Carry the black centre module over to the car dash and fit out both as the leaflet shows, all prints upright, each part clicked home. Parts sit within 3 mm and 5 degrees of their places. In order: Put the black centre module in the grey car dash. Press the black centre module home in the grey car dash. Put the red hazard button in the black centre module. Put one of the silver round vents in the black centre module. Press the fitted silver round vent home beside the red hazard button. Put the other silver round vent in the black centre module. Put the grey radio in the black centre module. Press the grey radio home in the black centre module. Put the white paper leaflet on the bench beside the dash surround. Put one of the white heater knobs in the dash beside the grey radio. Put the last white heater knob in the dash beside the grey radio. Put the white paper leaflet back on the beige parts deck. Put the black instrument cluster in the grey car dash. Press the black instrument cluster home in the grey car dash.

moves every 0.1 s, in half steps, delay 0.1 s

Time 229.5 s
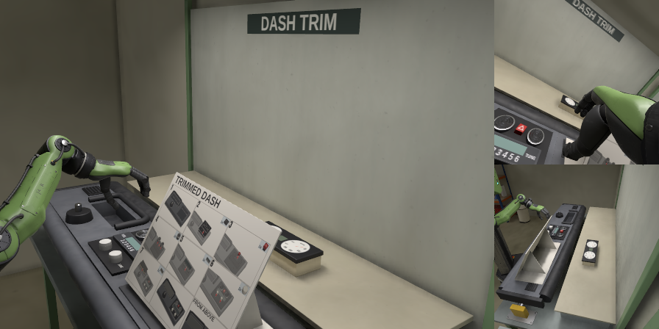C516 R425604531534593517581462544063t515508624i521585625m504586625r488587622e382600445

R537430481468500478500
R543432478466504483500
R551434475465506487500
R560438473465510492500
R566444470465512498500
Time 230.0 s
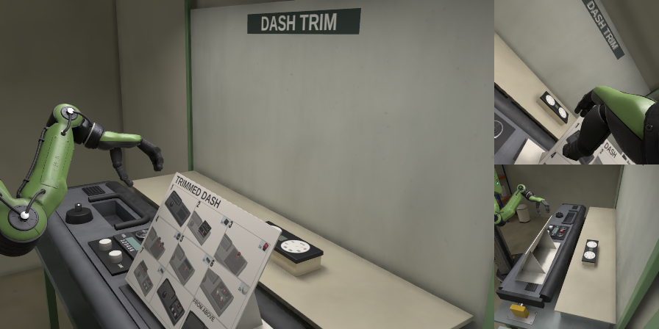C516 R438586524546588487578467553063t515508624i521585625m504586625r488587622e392593456

R568454467466514505500
R570464466469516514500
R570470466471516519500
R568476464474516522500
R566480464478514527500
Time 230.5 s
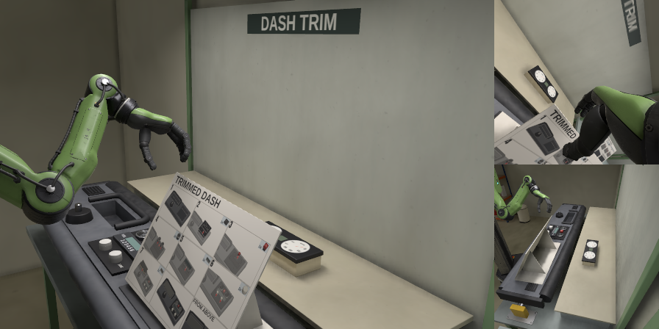C516 R454577516533585459587490548063t515508624i521585625m504586625r488587622e400585468

R564482463481512529500
R561484463485510531500
R557486461487508532500
R554486458491504534500
R553488457495502535500
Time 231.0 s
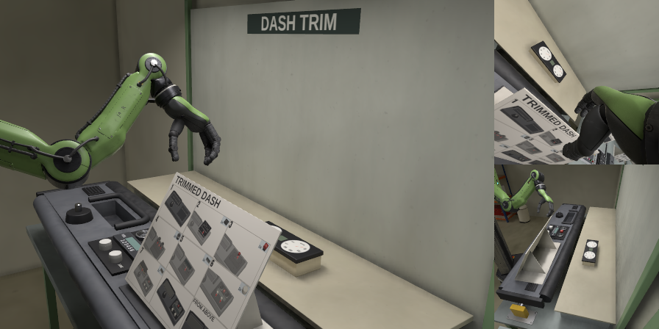C516 R469573505503583444589523539063t515508624i521585625m504586625r488587622e407570479

R549488455501500535500
R545488454505496531500
R539488454509494527500
R532488458512492521500
R523490466512490516500
